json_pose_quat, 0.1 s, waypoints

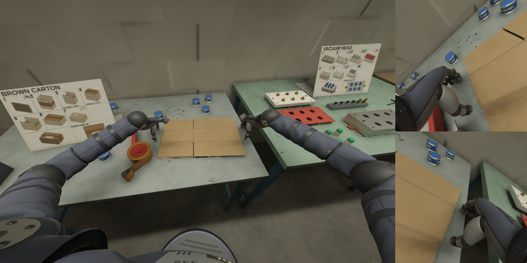R 672 -164 809, -2 10 -99, 99 12 -1, 70, tips 15 5 124, 21 89 125, 4 90 125, -12 90 122, -27 88 110. L 580 316 810, 0 0 -100, -97 -25 0, 69, tips 15 -5 124, 21 -89 125, 4 -89 125, -12 -90 122, -27 -91 108. Base. Head 9 47. Camera 129 13 1357, 67 11 -73, 16 -99 0
{"right": {"position": [0.672, -0.164, 0.809], "rotation": [0.042, -0.663, -0.747, -0.031], "gripper": 0.070, "thumb": [0.015, 0.005, 0.124], "index": [0.021, 0.089, 0.125], "middle": [0.004, 0.090, 0.125], "ring": [-0.012, 0.090, 0.122], "little": [-0.027, 0.088, 0.110]}, "left": {"position": [0.580, 0.316, 0.810], "rotation": [0.001, 0.792, -0.611, 0.000], "gripper": 0.069, "thumb": [0.015, -0.005, 0.124], "index": [0.021, -0.089, 0.125], "middle": [0.004, -0.089, 0.125], "ring": [-0.012, -0.090, 0.122], "little": [-0.027, -0.091, 0.108]}, "base": [0.000, 0.000, 0.000], "head": [0.158, 0.820]}

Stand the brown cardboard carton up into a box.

{"right": {"position": [0.672, -0.163, 0.794], "rotation": [0.042, -0.663, -0.746, -0.033], "thumb": [0.015, 0.004, 0.124], "index": [0.020, 0.089, 0.125], "middle": [0.004, 0.089, 0.125], "little": [-0.027, 0.092, 0.108]}, "left": {"position": [0.579, 0.316, 0.795], "rotation": [0.001, 0.793, -0.609, 0.001], "gripper": 0.070, "thumb": [0.015, -0.004, 0.124], "little": [-0.028, -0.092, 0.108]}, "base": [0.000, 0.000, 0.001], "head": [0.149, 0.819]}
